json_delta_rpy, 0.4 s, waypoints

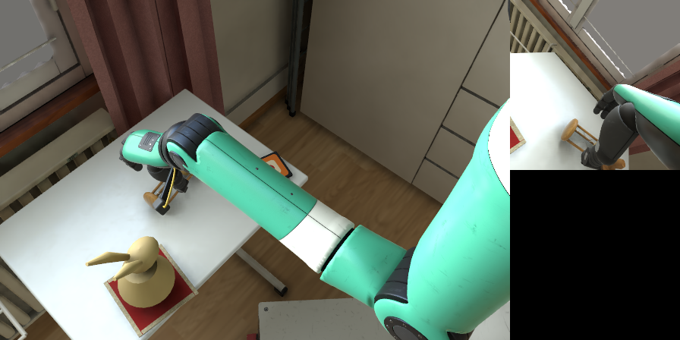R 441 -344 757, -6 -21 -98, 82 -56 7, 82, tips 21 7 153, 30 109 155, 5 109 155. Camera 277 177 1525, -3 -56 -83, -100 5 0

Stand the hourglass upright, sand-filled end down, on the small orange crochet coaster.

{"arm": {"position": {"x": -1.1, "y": -3.6, "z": -32.0}, "rotation": {"roll": 0.0, "pitch": 0.0, "yaw": 0.5}, "grip": 0.60, "thumb": {"thumb_x": 0.0, "thumb_y": 5.0, "thumb_z": 0.0}, "index": {"index_x": 0.0, "index_y": -5.0, "index_z": 0.0}, "middle": {"middle_x": 0.0, "middle_y": -5.0, "middle_z": 0.0}}}
